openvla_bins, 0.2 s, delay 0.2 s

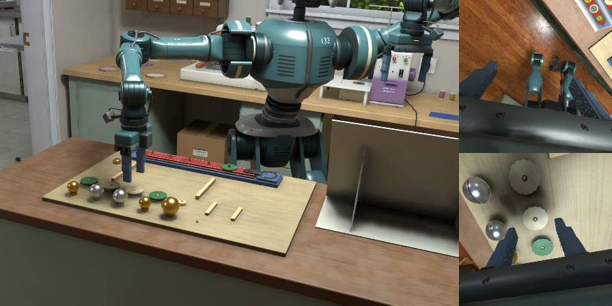R -246 50 1263, -6 93 35, 32 -32 89, 58. L 494 -215 1394, -6 93 35, -97 2 -24, 110. Base. Camera 581, 6 -93 -35

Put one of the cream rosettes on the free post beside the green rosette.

127 141 133 128 128 128 134 128 128 128 128 128 128 255 128 128 128
